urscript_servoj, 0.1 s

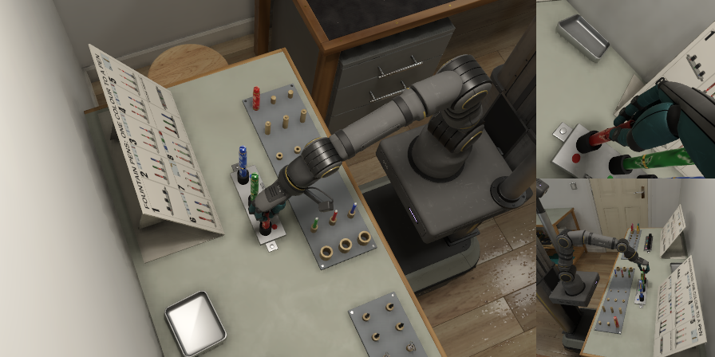R joints -15 12 -10 94 -7 37 15, 560 48 958, 1 0 -100, 100 -8 1, 3, tips 14 32 104, 18 47 104, 3 48 104. Torso joints 431. Base. Camera 776 476 2148, -19 -39 -90, -92 38 3
servoj([-0.2696, 0.2157, -0.1831, 1.6464, -0.1200, 0.6441, 0.2617])
rq_move(246)
set_thumb([0.014, 0.032, 0.104])
set_index([0.018, 0.047, 0.104])
set_middle([0.003, 0.048, 0.104])
set_torso([0.431])
set_base([0.000, 0.000, 0.0000])

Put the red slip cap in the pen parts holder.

servoj([-0.3529, 0.2378, -0.2367, 1.6393, -0.2548, 0.6778, 0.5157])
rq_move(255)
set_thumb([0.014, 0.050, 0.097])
set_index([0.016, 0.038, 0.101])
set_middle([0.004, 0.040, 0.101])
set_base([0.000, 0.000, -0.0001])
